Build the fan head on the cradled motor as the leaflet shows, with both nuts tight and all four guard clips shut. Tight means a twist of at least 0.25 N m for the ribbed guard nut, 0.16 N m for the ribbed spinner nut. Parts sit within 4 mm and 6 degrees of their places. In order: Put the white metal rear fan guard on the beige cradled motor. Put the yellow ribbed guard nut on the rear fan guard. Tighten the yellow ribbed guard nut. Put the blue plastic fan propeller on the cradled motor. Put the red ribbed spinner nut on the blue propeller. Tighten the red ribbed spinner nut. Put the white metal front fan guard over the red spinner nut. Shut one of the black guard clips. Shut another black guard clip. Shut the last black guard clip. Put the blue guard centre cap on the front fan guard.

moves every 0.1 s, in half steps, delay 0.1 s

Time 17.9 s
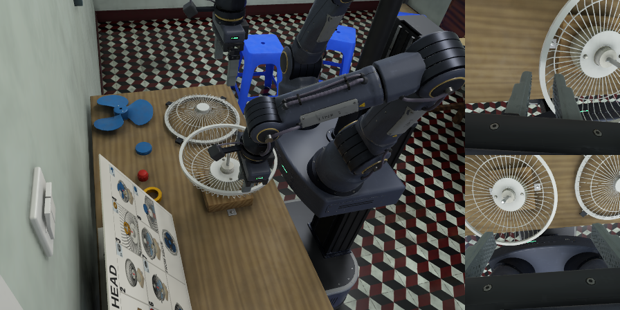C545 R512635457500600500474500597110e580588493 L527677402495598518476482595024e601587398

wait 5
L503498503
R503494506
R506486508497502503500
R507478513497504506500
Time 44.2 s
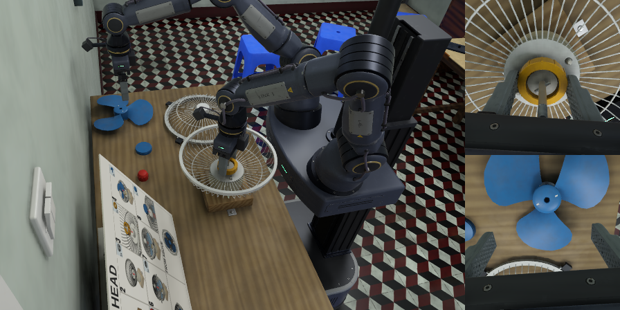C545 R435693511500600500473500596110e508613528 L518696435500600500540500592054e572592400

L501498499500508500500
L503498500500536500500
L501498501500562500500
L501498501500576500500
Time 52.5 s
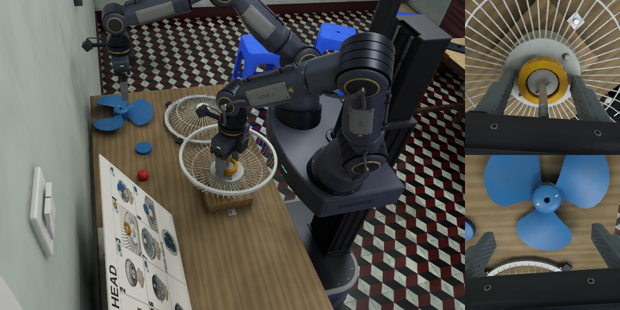C545 R435693511500600500473500596110e508613528 L518697434500600501555499583065e572592401

hold
L503498500500500500496
hold
L503498500500500500496
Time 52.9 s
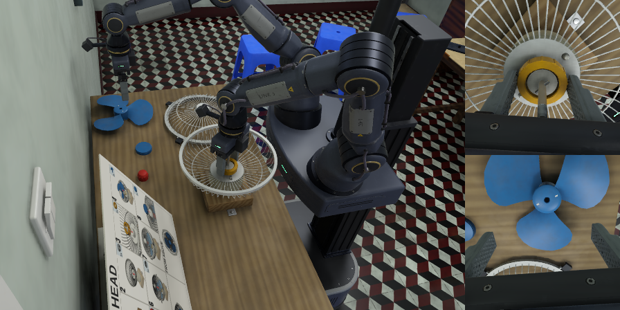C545 R435693511500600500473500596110e508613528 L518696435500600500555500583057e572591401

hold
L501500501500500500496
hold
hold
hold
hold
L503498500
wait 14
L501498501500510500500
L501498501500540500500
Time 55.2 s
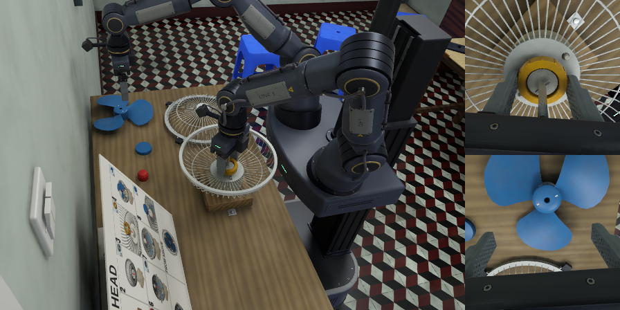C545 R435693511500600500473500596110e508613528 L518696435500600500556500583054e572591401

L501498499500568500500
L501498499501580501500
L503498500500582500500
L503500500500582500500
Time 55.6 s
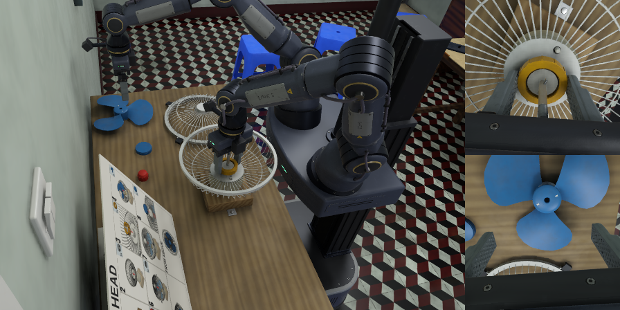C545 R435693511500600500473500596110e508613528 L518697435500600501588500548054e572593398

L501500501500582500500
L501500501500582500500
L501500501500584500500
L501498499500584500500
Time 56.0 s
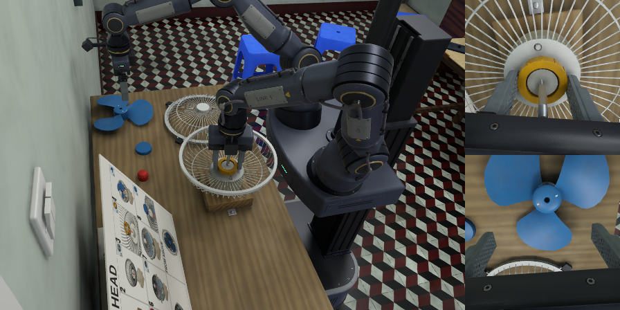C545 R435693511500600500473500596110e508613528 L518697435501600500599499483054e570595395

L501498499501582501500
L501498499500582500500
L501498499500582500500
L501498501501582501500
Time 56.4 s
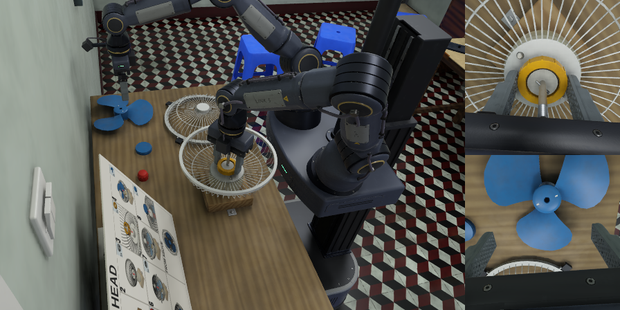C545 R435693511500600500473500596110e508613528 L518697435501600500572500431054e569597391

L501498501500582500500
L501498501500582500500
L501498501501582501500
L503498500501584501500
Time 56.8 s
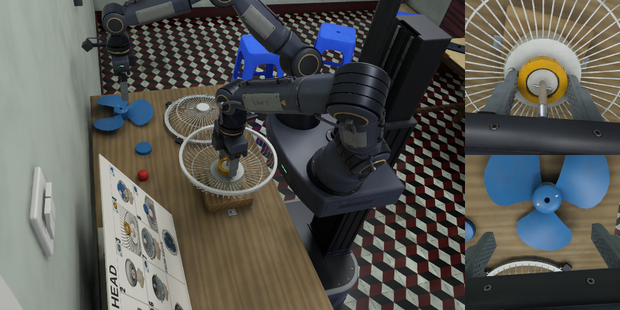C545 R435693511500600500473500596110e508613528 L518697435500600500520500402054e568600388

L503498500500582500500
L503498500500584500500
L503498500500582500500
L501498501500572500500
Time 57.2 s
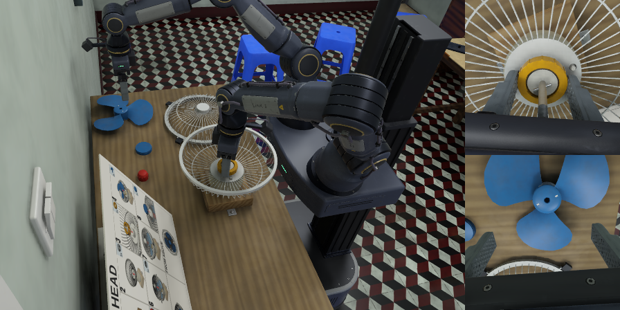C545 R435693511500600500473500596110e508613528 L519697435500600500461500408054e567603384

L503498500500542500500
hold
hold
L503498500500500500515
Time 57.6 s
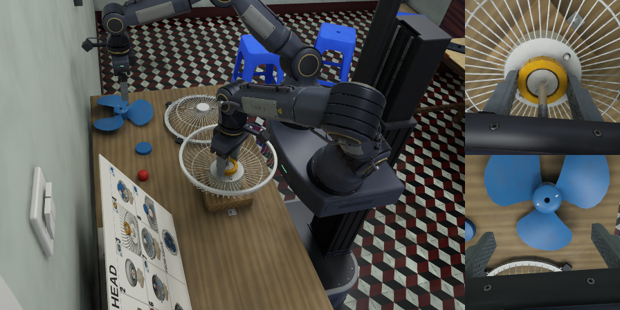C545 R435693511500600500473500596110e508613528 L519697435500600500445500417054e566604383

hold
hold
hold
hold
hold
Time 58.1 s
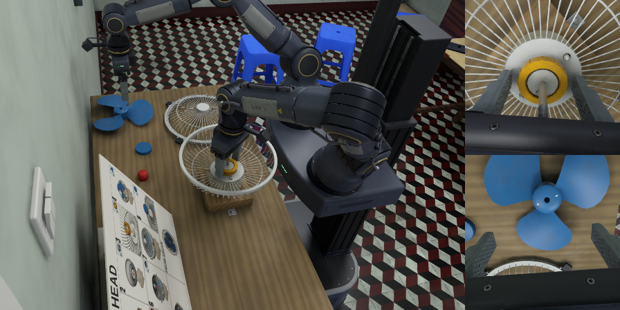C545 R435693511500600500473500596110e508613528 L519697435500600500445500417069e567604383

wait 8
L501500501500492500500
L501500501500470500500
L500498500500448500500
L501498499500436500500
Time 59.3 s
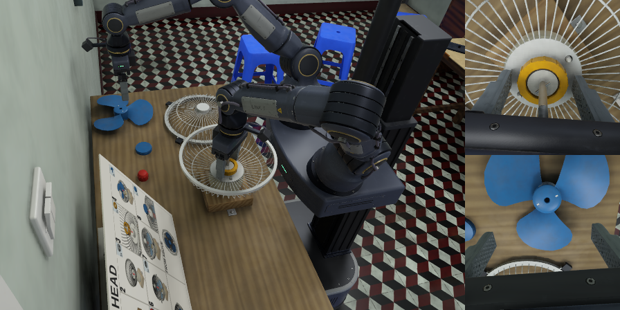C545 R435693511500600500473500596110e508613528 L519697435500600500468500405069e567603384

L503498500500436500500
L504498501500436500500
L503498500500434500500
L501500501500436500500
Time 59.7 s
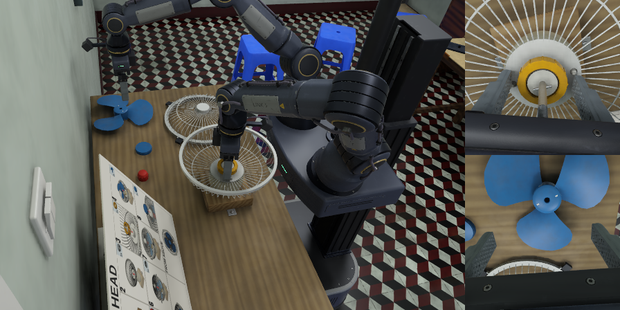C545 R435693511500600500473500596110e508613528 L519697435501600500514500401069e568600388

L500500500500438500500
L500498500499436501500
L503498500499436501500
L503498500500436500500
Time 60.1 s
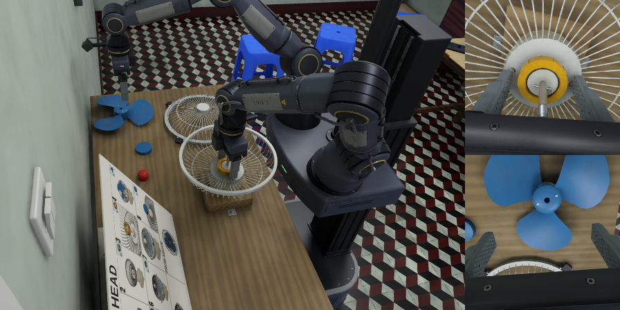C545 R435693511500600500473500596110e508613528 L518697435500600500557500418069e569598391

L503500500500438500500
L503498500500436500500
L501498501500434500500
L501498501500436500500
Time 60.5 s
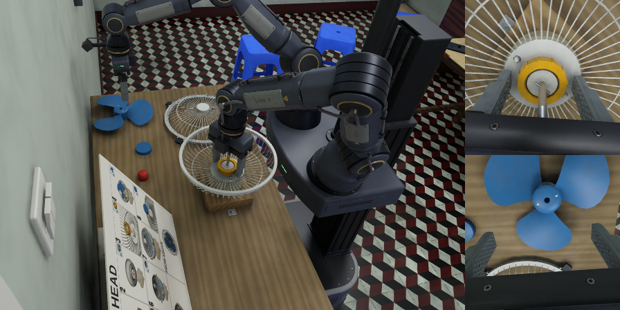C545 R435693511500600500473500596110e508613528 L518697435501600500588500452069e570596394

L503500500500438500500
L503500500500436500500
L503498500500436500500
L503498500500436500500
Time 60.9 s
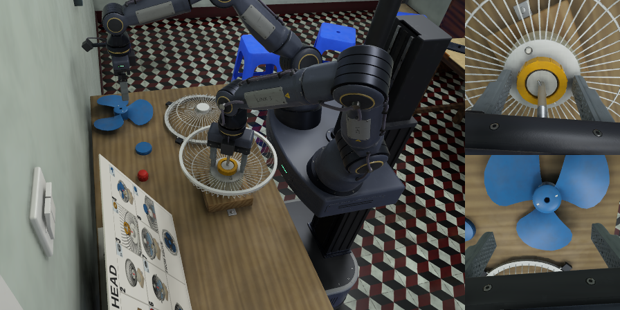C545 R435693511500600500473500596110e508613528 L518697435501600500600499490069e571594396

L503498500500436500500
L501500499500436500500
L501500499500436500500
L501498501500436500500
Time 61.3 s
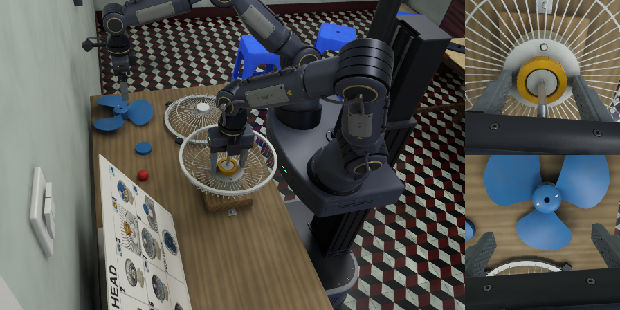C545 R435693511500600500473500596110e508613528 L518697435500600501591499541069e572593399

L501498501500438500500
L501498499500434500500
L501500499500434500500
L501500499500446500500
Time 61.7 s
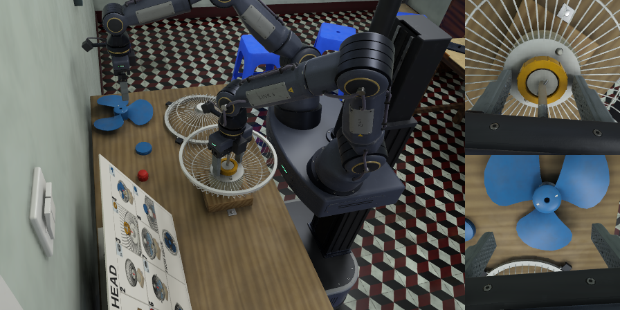C545 R435693511500600500473500596110e508613528 L518697434500600501567499574069e572591401

L501498501500468500500
L501498501500488500500
hold
hold
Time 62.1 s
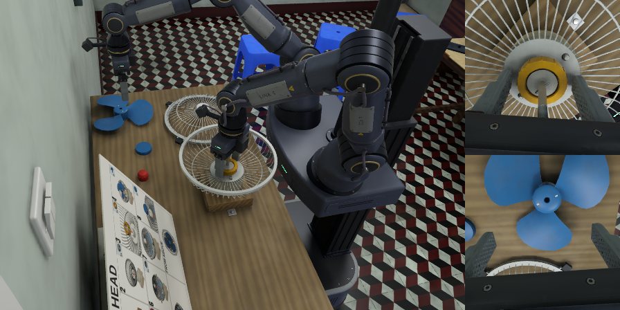C545 R435693511500600500473500596110e508613528 L518697435500600501555499583069e572591402

hold
hold
hold
L503498500500500500496
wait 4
L501500499500500500496
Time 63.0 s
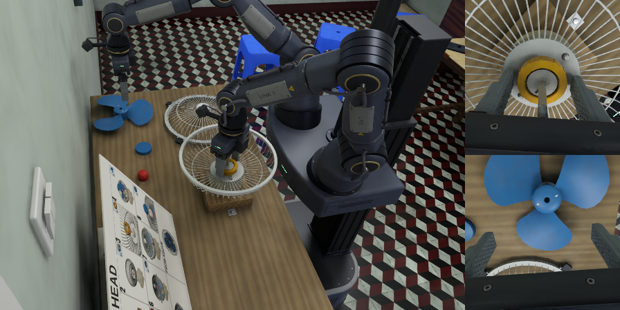C545 R435693511500600500473500596110e508613528 L518697435500600501555499583065e572591402

hold
L503500500500500500496
hold
L501498501499500501496
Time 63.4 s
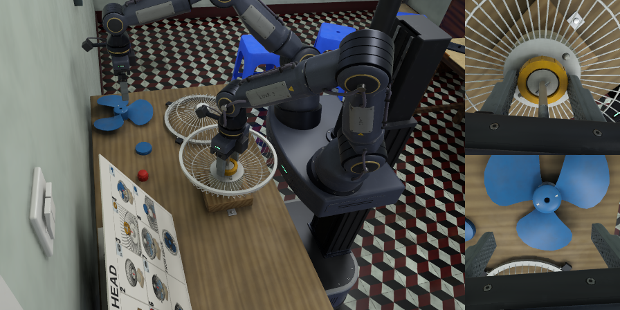C545 R435693511500600500473500596110e508613528 L518697435501600501555499583055e572591402

hold
L501498501501500501496
hold
hold
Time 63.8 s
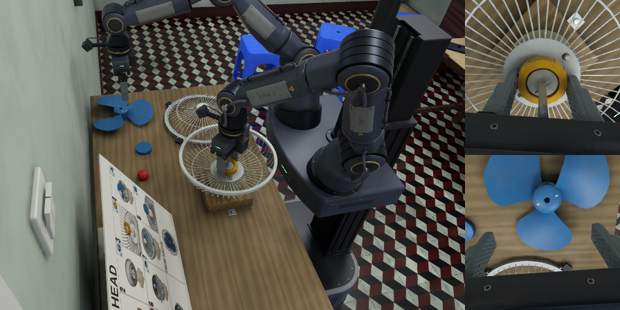C545 R435693511500600500473500596110e508613528 L518697435500600501555499583054e573591402

hold
L503498500500500500500
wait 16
L501498501500508500500
L501498499500534500500
L501498499500558500500
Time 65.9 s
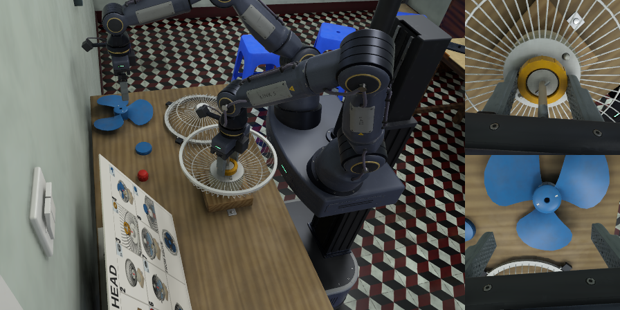C545 R435693511500600500473500596110e508613528 L518697435500600501559499581054e572591402

L501498499500568500500
L500498500500568500500
L500498500500572500500
L500498500500572500500
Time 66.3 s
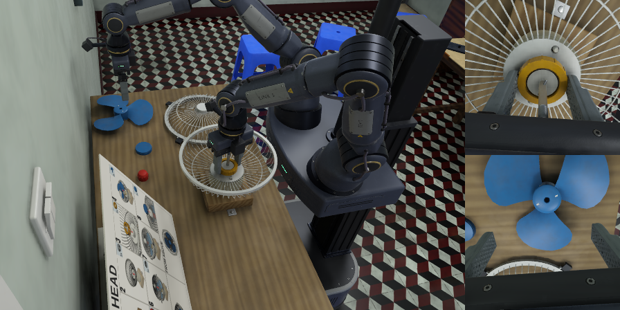C545 R435693511500600500473500596110e508613528 L518697435500600501590499543054e572592399

L503498500500568500500
L503498500500570500500
L503498500500570500500
L501498501500570500500
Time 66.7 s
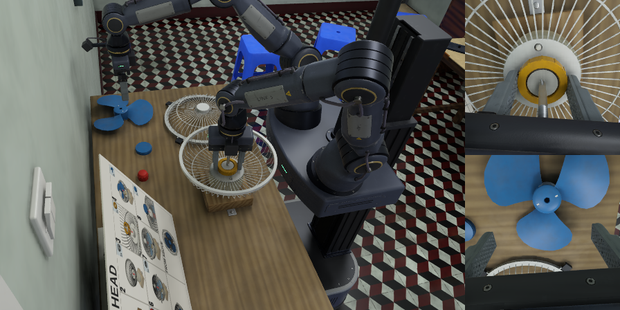C545 R435693511500600500473500596110e508613528 L518697435501600500599499488054e571594396

L501498501500570500500
L501498501500570500500
L503498500500570500500
L503498500500570500500
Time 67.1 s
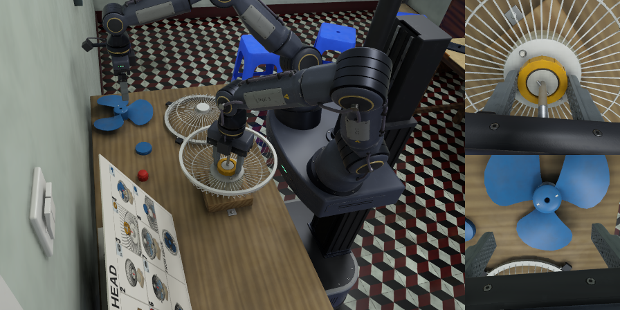C545 R435693511500600500473500596110e508613528 L518697435501600500581499441054e570596394

L503498500501560501500
L503498500501536501500
hold
hold
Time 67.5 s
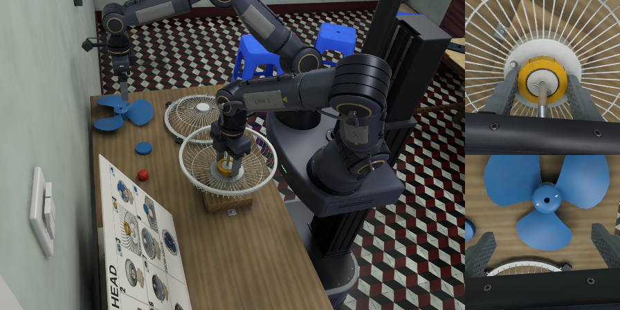C545 R435693511500600500473500596110e508613528 L518697435500600500561500421054e569597392

L503498500500500500515e500496506
hold
hold
hold
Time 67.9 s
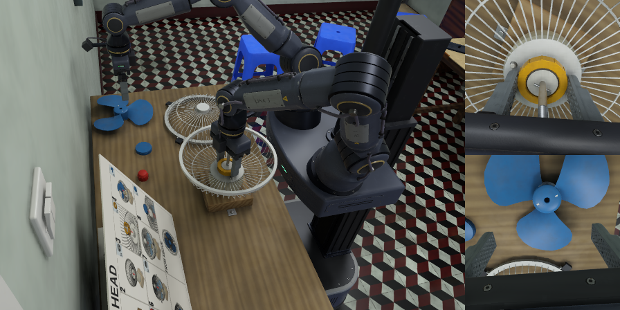C545 R435693511500600500473500596110e508613528 L518697435500600500561500421054e570596393

hold
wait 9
L500500500500500500496
hold
hold
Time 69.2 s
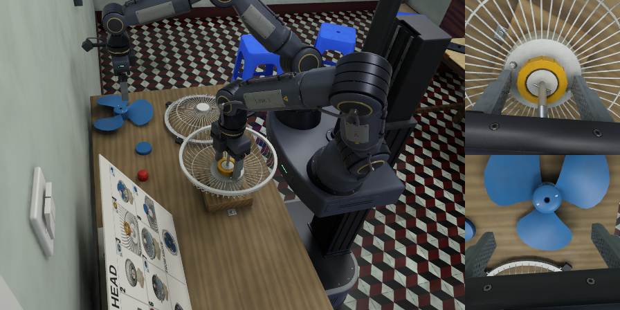C545 R435693511500600500473500596110e508613528 L518697435501600500561500421069e569596393

L503498500
L503498500500500500496
hold
L501498501500500500496
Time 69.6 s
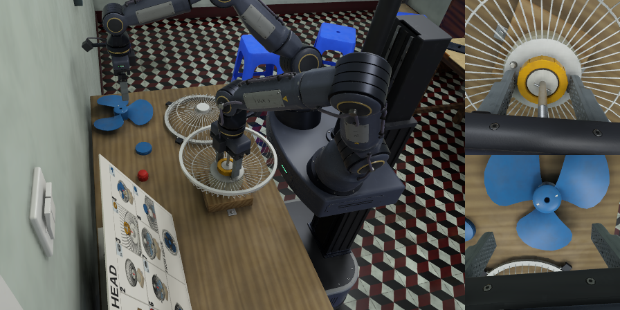C545 R435693511500600500473500596110e508613528 L518697435501600500561500421061e569596393

hold
L503498500500500500496
hold
L503500500501500501496
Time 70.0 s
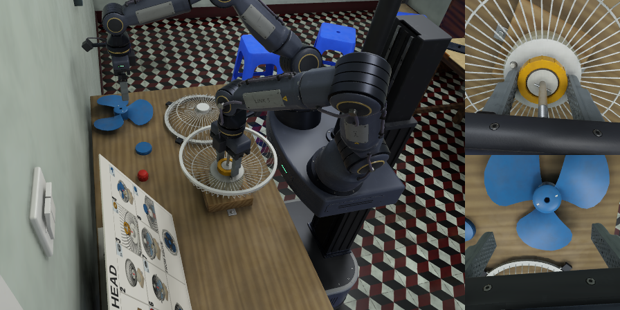C545 R435693511500600500473500596110e508613528 L518697435501600500561499421055e569596393

hold
hold
L503498500500500500500
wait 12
L501498499500504500500
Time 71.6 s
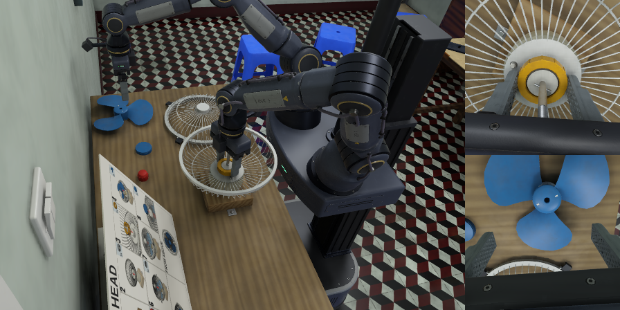C545 R435693511500600500473500596110e508613528 L518697435500600500561500421054e570596393

L501498499500514500500
L501498499500526500500
L501498499500532500500
L503498500500532500500
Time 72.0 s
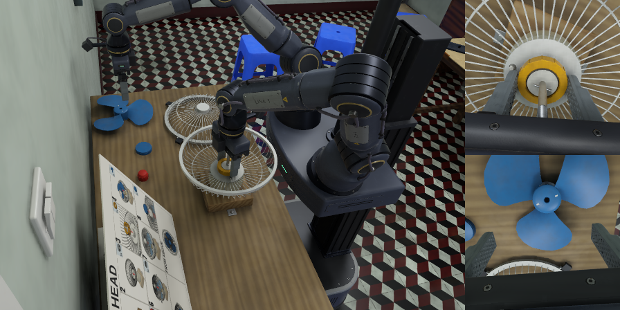C545 R435693511500600500473500596110e508613528 L518697435501600500548500412054e569597392

L503498500499532501500
L503498500500532500500
L503498500500534500500
L501498499500532500500
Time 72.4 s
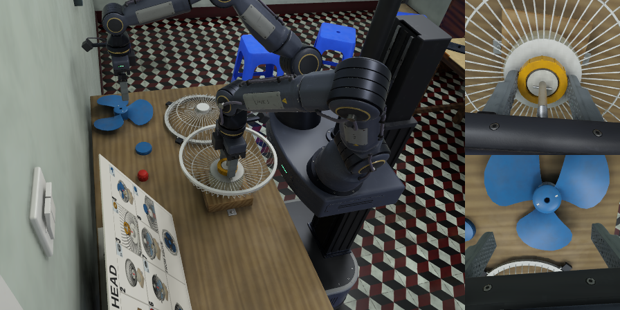C545 R435693511500600500473500596110e508613528 L518697435500600500526500404054e569598391

L501498499500532500500
L501498499500532500500
L501498499500532500500
L503498500500532500500
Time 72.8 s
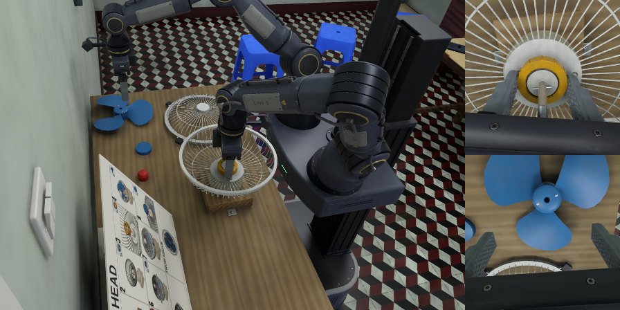C545 R435693511500600500473500596110e508613528 L519697435500600500503500400054e568599389

L503498500500532500500
L503498500500532500500
L503498500500532500500
L503498500500532500500
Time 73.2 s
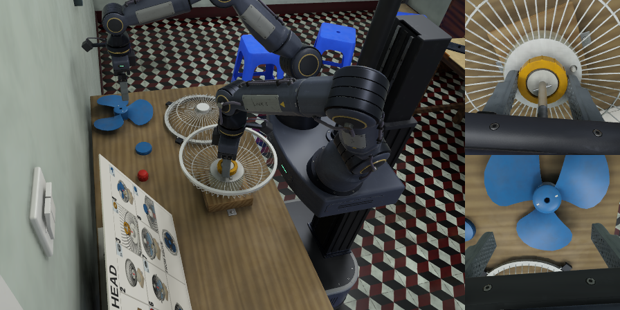C545 R435693511500600500473500596110e508613528 L519697435500600500477500403054e568600388

L503498500500532500500
L503498500500528500500
L503498500500516500500
L503498500500506500500
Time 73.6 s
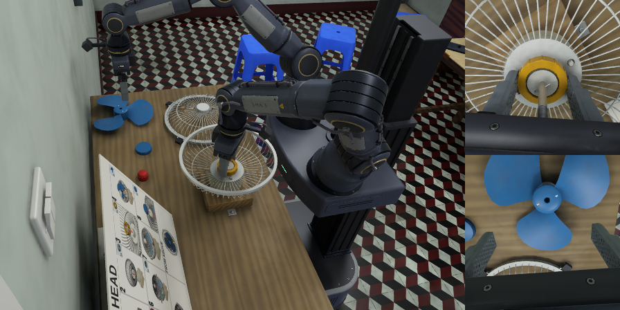C545 R435693511500600500473500596110e508613528 L519697435500600500462500407054e568601387

hold
hold
L503498500500500500515
hold
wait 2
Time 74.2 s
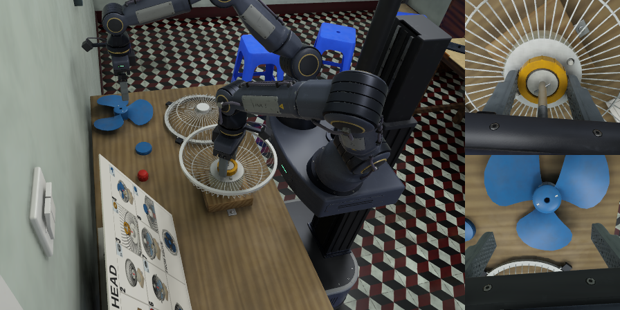C545 R435693511500600500473500596110e508613528 L519697435500600500462500407062e568601387

hold
L500500500
hold
hold
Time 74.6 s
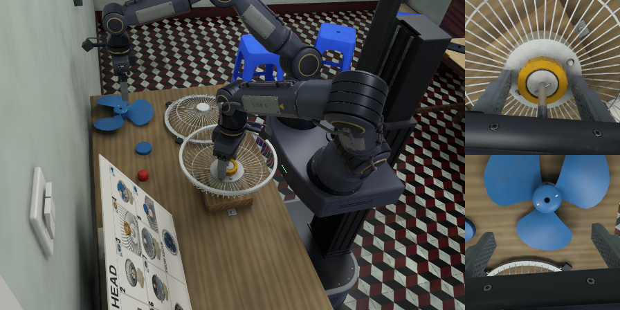C545 R435693511500600500473500596110e508613528 L519697435500600500462500407069e567601387

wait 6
L503498500500492500500
L503498500500470500500
L503498500500448500500
L503500500500436500500
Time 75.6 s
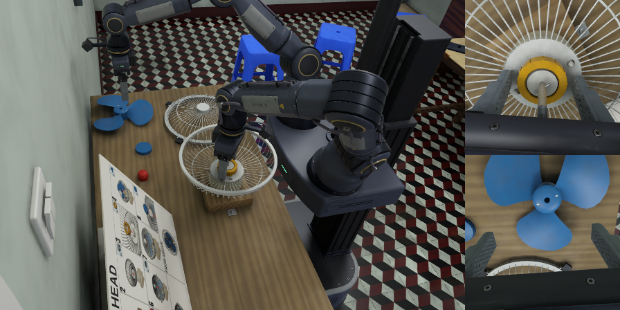C545 R435693511500600500473500596110e508613528 L519697435501600500481500402069e568600388

L501500501500436500500
L501498501499434501500
L497500500499516501500
L500502497500542500500
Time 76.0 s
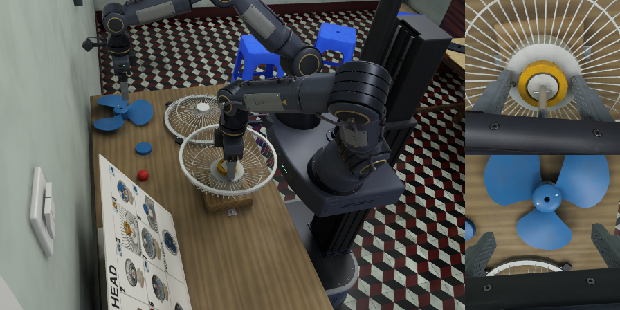C545 R435693511500600500473500596110e508613528 L519697435500600500518500402069e568598390

hold
L506500500
hold
L503500500500502500534
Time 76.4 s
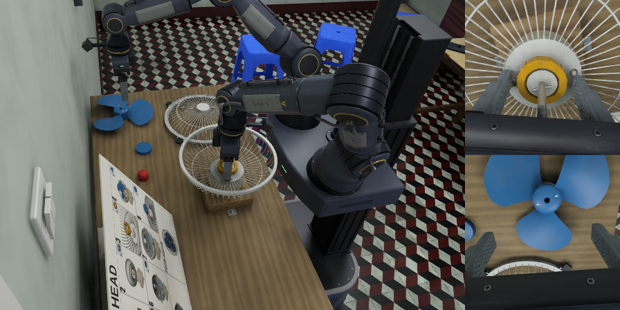C545 R435693511500600500473500596110e508613528 L519697435500600500498500400069e568599389

L503500500500504500500
L503500500499508499500
L503498500499510499500
L501498501500510500500
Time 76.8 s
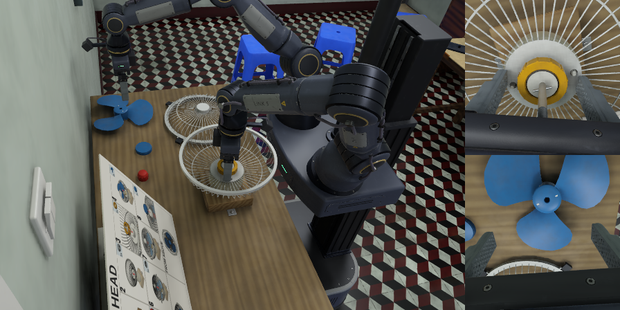C545 R435693511500600500473500596110e508613528 L519697435501600499494500400093e568599389

L503498500501508501500
L503498500500508500500
L501498499500508500500
L500498500500508500500
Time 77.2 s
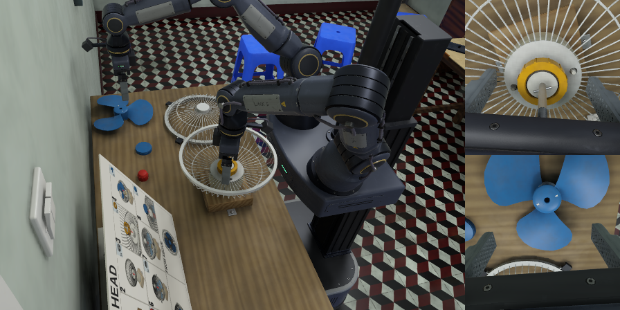C545 R435693511500600500473500596110e508613528 L519697435501600500488500401103e568599388

L501500499500506500500
L503500500500504500500
hold
hold
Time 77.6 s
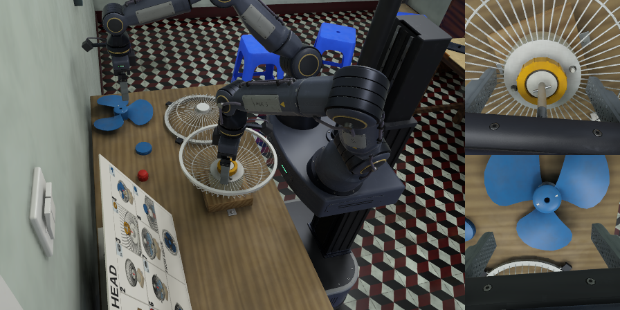C545 R435693511500600500473500596110e508613528 L519697435501600500484500401103e568600388

hold
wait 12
L501498501500488500500
L501498501500464500500
L500500500500448500500
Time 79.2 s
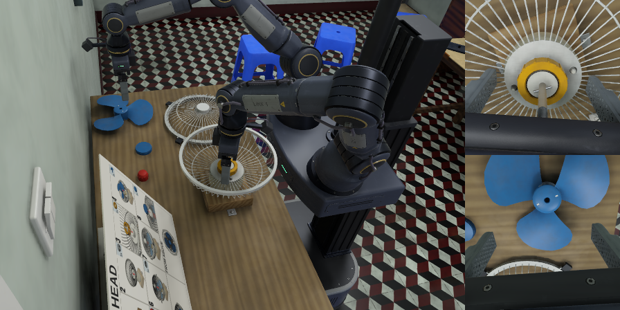C545 R435693511500600500473500596110e508613528 L519697435501600500495500400103e568599389

L500500500500440500500
L501498501500440500500
L503498500499440501500
L503498500499440501500
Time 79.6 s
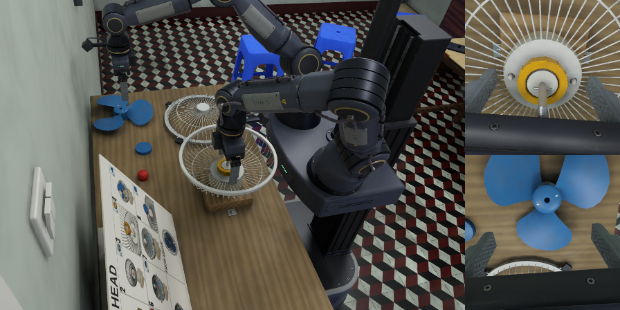C545 R435693511500600500473500596110e508613528 L519697435501600500537500407103e569597392

L501498499500440500500
L501498499500442500500
L501500501500442500500
L501500501500442500500
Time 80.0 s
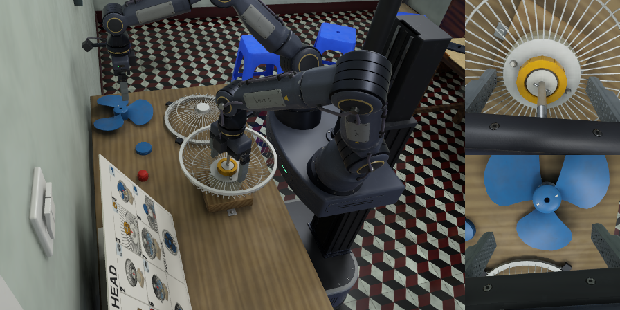C545 R435693511500600500473500596110e508613528 L519697435501600500573500431103e570595394

L500500500500440500500
L501498499500440500500
L503498500500440500500
L504498501500442500500
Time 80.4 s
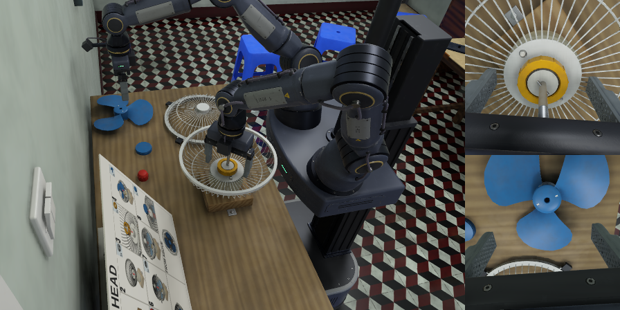C545 R435693511500600500473500596110e508613528 L518697435501600501595499468103e571594397

L501498501500440500500
L500498500499442501500
L501500501500442500500
L503500500500442500500
